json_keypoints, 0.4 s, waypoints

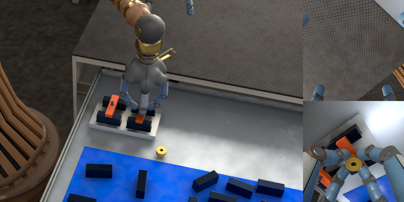R 735 -186 83, 0 0 -100, 33 -94 0, 26, tips 0 -23 178, 23 -1 179, 0 23 180, -23 0 178. L 671 94 276, 0 0 -100, 0 -100 0, 195, tips 0 110 179, 110 0 179, 0 -110 179, -110 0 179. Camera 1051 -1281 1147, -19 71 -68, 94 33 8
{"right": {"points": [735.0, -185.4, 202.6, 727.7, -163.9, 82.5, 742.8, -207.3, 82.6], "thumb": [0.0, -22.6, 178.4], "index": [22.8, -0.5, 178.7], "middle": [0.3, 22.9, 179.5], "ring": [-22.8, 0.2, 178.3]}, "left": {"points": [671.3, 93.8, 396.0, 671.0, -13.9, 276.0, 671.0, 201.5, 276.1], "thumb": [0.0, 109.8, 178.8], "index": [109.8, 0.0, 178.8], "middle": [0.0, -109.8, 178.8], "ring": [-109.8, 0.0, 178.8]}}

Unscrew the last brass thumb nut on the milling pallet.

{"right": {"points": [734.2, -185.0, 203.8, 728.7, -171.1, 83.8, 740.0, -199.8, 83.9], "thumb": [0.0, -10.9, 172.2], "index": [6.2, -1.6, 170.0], "middle": [0.2, 4.6, 170.3], "ring": [-7.5, 2.2, 170.2]}, "left": {"points": [670.8, 93.8, 396.3, 670.6, -13.7, 276.1, 670.5, 201.7, 276.4]}}
